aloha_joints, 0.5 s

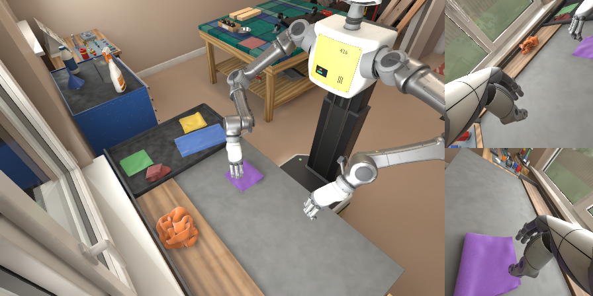R joints 47 32 -58 93 52 -54 6, 662 -32 81, 0 0 -100, 56 83 0, 59, tips 12 13 134, 25 88 135, 7 89 135, -11 89 131. L joints 55 84 -77 117 52 -35 47, 616 375 201, 0 0 -100, -94 33 0, 30, tips 15 -28 135, 24 -74 136, 6 -74 135, -11 -74 132. Torso joints 797. Base. Camera 1142 609 1061, -37 -59 -72, -81 59 -7
[0.954, 1.470, -1.352, 2.035, 0.902, -0.605, 0.816, 0.29, 0.015, -0.028, 0.135, 0.024, -0.074, 0.136, 0.006, -0.074, 0.135, -0.011, -0.074, 0.132, 0.817, 0.558, -1.020, 1.623, 0.905, -0.935, 0.112, 0.57, 0.012, 0.013, 0.134, 0.025, 0.088, 0.135, 0.007, 0.089, 0.135, -0.011, 0.089, 0.131, 0.797, 0.000, 0.000, 0.000]

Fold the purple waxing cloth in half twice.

[0.954, 1.470, -1.352, 2.036, 0.902, -0.605, 0.816, 0.29, 0.015, -0.028, 0.135, 0.024, -0.074, 0.135, 0.006, -0.074, 0.135, -0.011, -0.073, 0.131, 0.913, 0.580, -1.055, 1.533, 1.316, -0.934, -0.417, 0.57, 0.013, 0.013, 0.134, 0.025, 0.088, 0.135, 0.007, 0.089, 0.135, -0.011, 0.089, 0.131, 0.797, 0.000, 0.000, 0.000]
